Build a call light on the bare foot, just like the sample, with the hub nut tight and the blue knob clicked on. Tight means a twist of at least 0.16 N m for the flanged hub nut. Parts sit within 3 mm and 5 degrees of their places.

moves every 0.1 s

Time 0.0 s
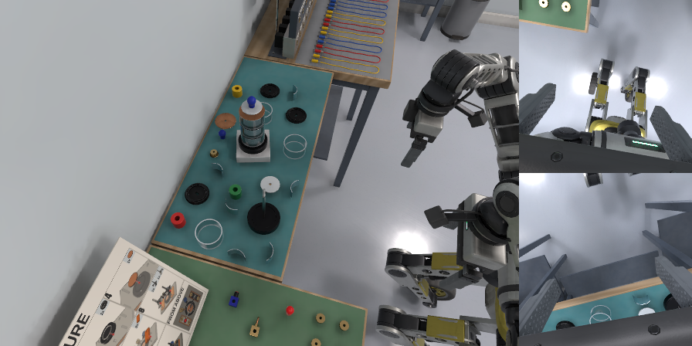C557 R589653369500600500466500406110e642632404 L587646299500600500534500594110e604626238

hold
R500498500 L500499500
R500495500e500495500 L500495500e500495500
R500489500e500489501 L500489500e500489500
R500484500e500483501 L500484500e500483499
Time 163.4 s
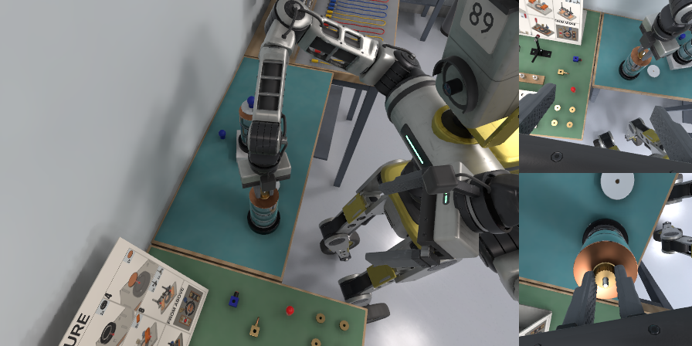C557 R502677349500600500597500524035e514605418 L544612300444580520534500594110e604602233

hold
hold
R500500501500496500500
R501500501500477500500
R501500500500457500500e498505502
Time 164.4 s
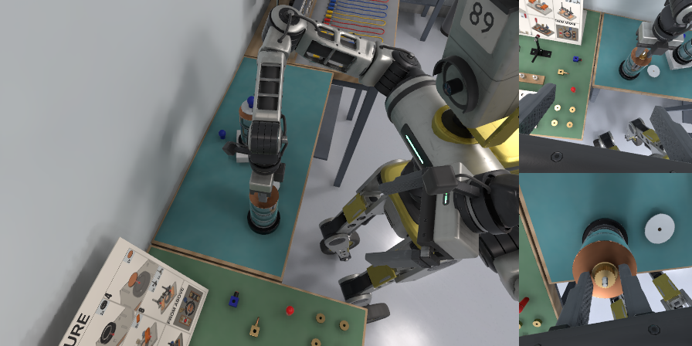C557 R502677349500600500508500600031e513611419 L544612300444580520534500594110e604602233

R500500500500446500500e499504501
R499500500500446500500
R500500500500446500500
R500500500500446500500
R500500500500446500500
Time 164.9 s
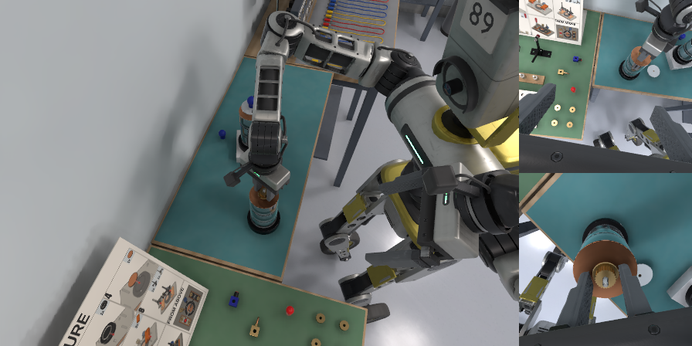C557 R502677349500600500419500559031e512614420 L544612300444580520534500594110e604602233

R500500499500446500500
R499501500500446500500
R500500500500446500500e499504501
R500500500500446500500
R500500500500445500500
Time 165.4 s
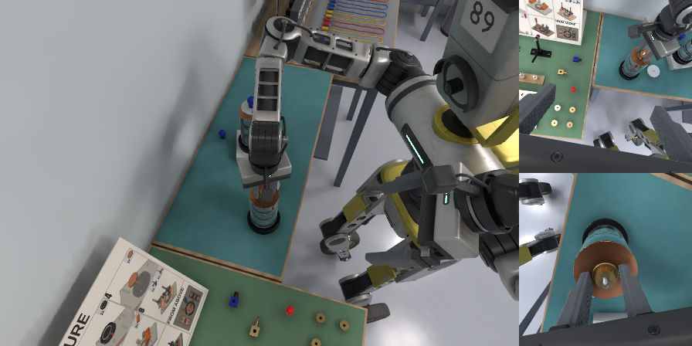C557 R502677349500600500407500462031e511618420 L544612300444580520534500594110e604602233

R500501500500446500500
R500500500500446500500
R500500500500446500500e500501500
R500500500500446500500
R500500499500446500500
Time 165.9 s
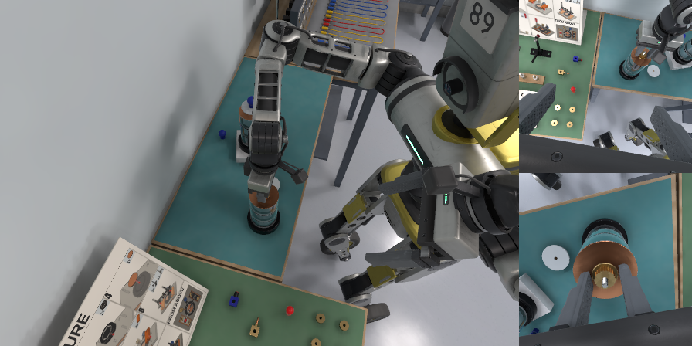C557 R502677349500600500484499401031e511620421 L544612300444580520534500594110e604602233

R500500500501446500500
R500500500501446500500
R500500499500446500500
R500500500500446500500
R500500501500446500500
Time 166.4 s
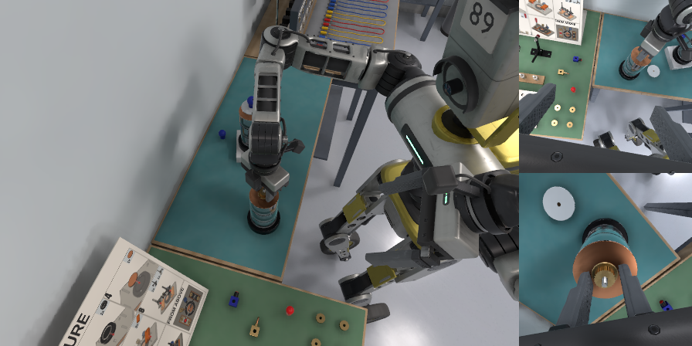C557 R502677349500600500575500434031e510623421 L544612300444580520534500594110e604602233

R500500500500449500500e500501500
R500500500500468500500
R500500500500489500500
hold
R500500500500500500469
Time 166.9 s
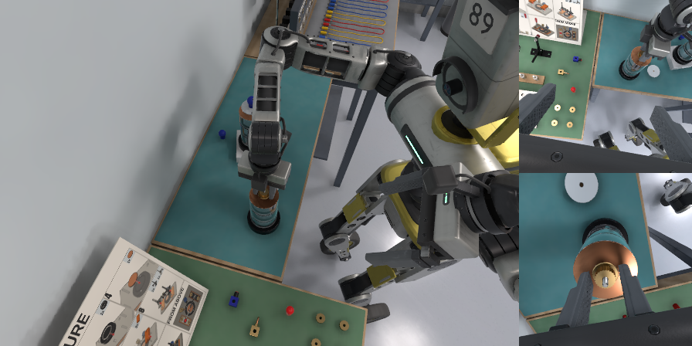C557 R502677349500600500595500467031e510624421 L544612300444580520534500594110e604602233

hold
hold
hold
R500500500500504500500
R500500500500523500500
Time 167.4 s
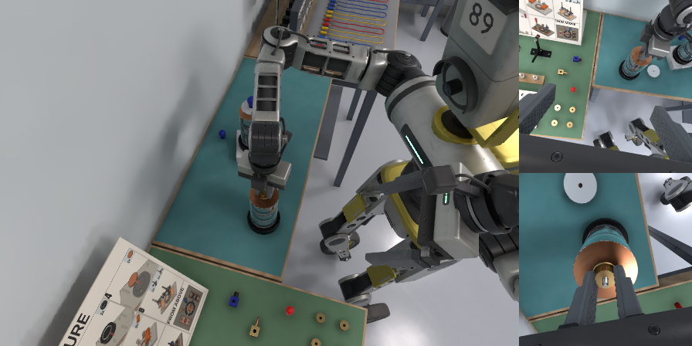C557 R502677349500600500594500465020e510624421 L544612300444580520534500594110e604602233

R500500500500543500500
R500500500500552500500
R500500500500554500500
R500500500500554500500e501492500
R500500499500554500500
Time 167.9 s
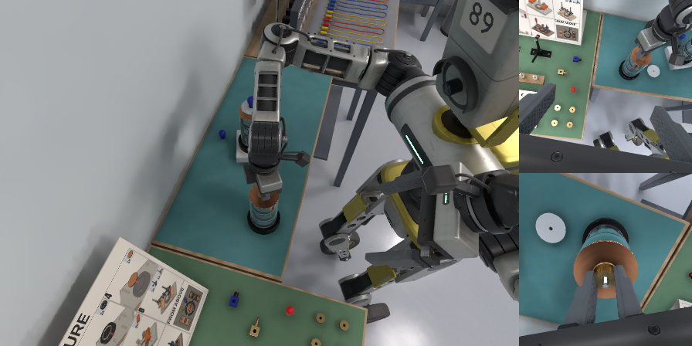C557 R502677349500600500520500402020e510622421 L544612300444580520534500594110e604602233

R501500499500554500500
R501500500500554500500
R501500499500554500500
R500500499500554500500
R500500499499554500500e501495500
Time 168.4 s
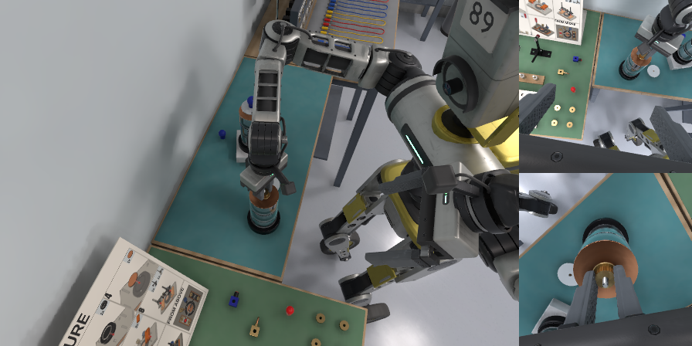C557 R502677349500600501434500425020e511620420 L544612300444581520534500594110e604602233

R500500499499554500500
R500500499500554500500
R500500499500555500500e501494498
R500500499500555500500
R500500499500554500500
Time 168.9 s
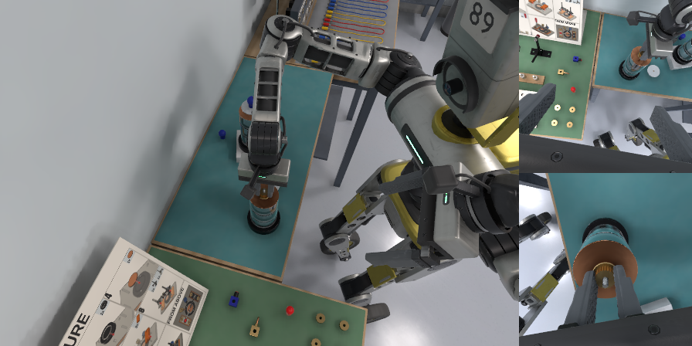C557 R502677349500600501401500517020e511617420 L544612300444580520534500594110e604602233

R500500499500554500500e502491499
R500500499500554500500
R500500499500554500500
R500500499500554501500
R500500499500554501500
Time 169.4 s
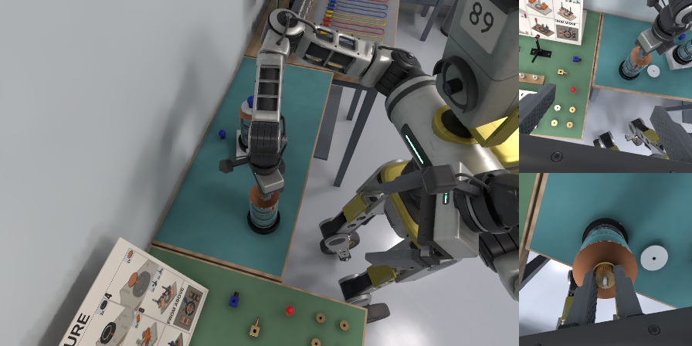C557 R502677349500600500472500596020e512613420 L544612300444581520534500594110e604602233

R500500499500554500500
R500500499500554500500
R500500499500554500500e503490498
R500500500500554500500
R500500500500555500500
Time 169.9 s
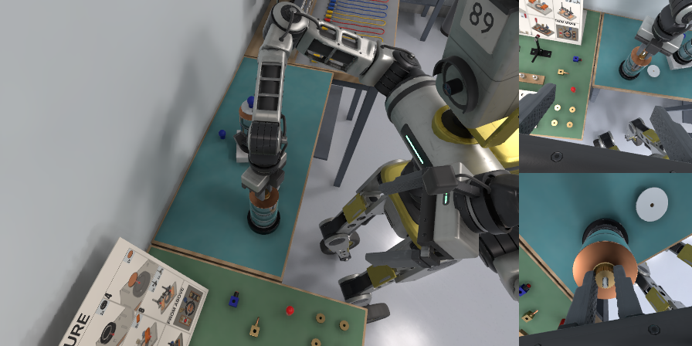C557 R502677349500600500559500581020e513609419 L544612300444580520534500594110e604602233

R500500500500555500500
R500500500500550500500
R500500500500531500500
R500500500500511500500
R500500500500502500500
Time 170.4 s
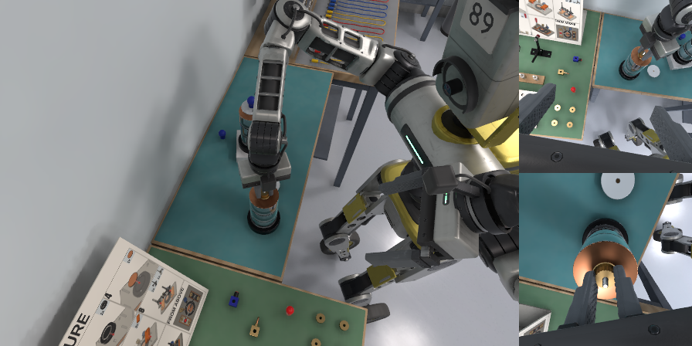C557 R502677349500600500597500525020e514606418 L544612300444580520534500594110e604602233

hold
R500500500500500500514
R500500500500500500511
hold
hold
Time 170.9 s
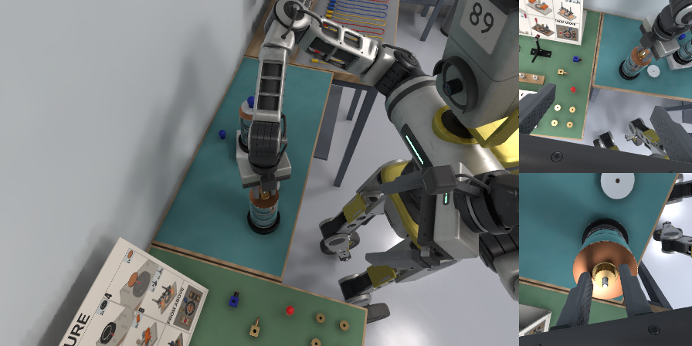C557 R502677349500600500597500525031e514606418 L544612300444580520534500594110e604602233

R500500500500496500500
R500500500500477500500
R500500500500457500500
R500500500500448500500e498506501
R500500500500446500500
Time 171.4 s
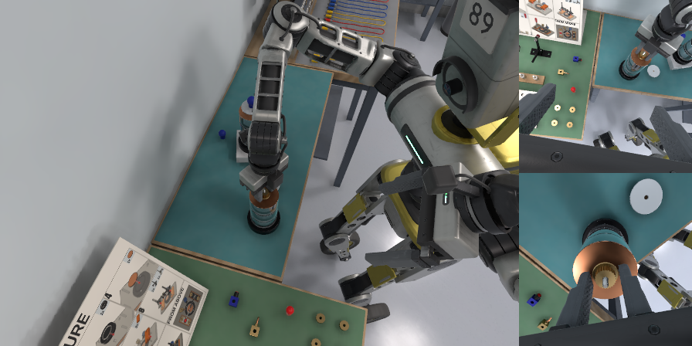C557 R502677349500600500563500577031e513608419 L544612300444581520534500594110e604602233

R500500500500446500500
R500501500500446500500
R500500500500446500500
R500500500500446500500
R500500500500446500500e499504501
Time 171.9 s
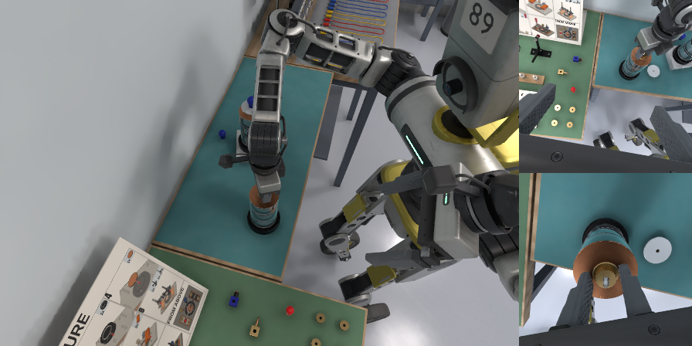C557 R502677349500600500467500595031e512613420 L544612300444580520534500594110e604602233

R500500500499446500500
R500500500500446500500
R500500500500446500500
R500500499500446500500
R500500500500446500500
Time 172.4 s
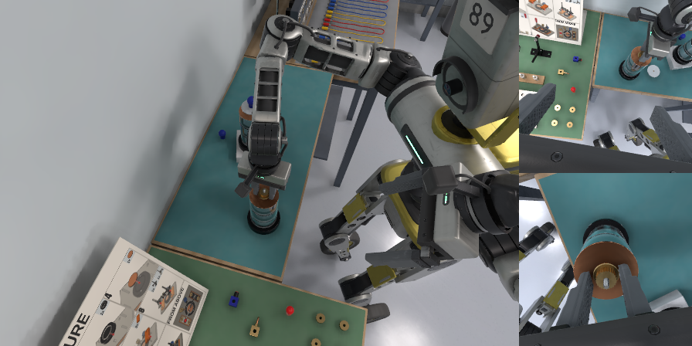C557 R502677349500600500405500532031e511616420 L544612300444580520534500594110e604602233

R500500500500446500500e499504501
R500500500500446500500
R500500500500446500500
R500501500500446500500
R500500500500446500500
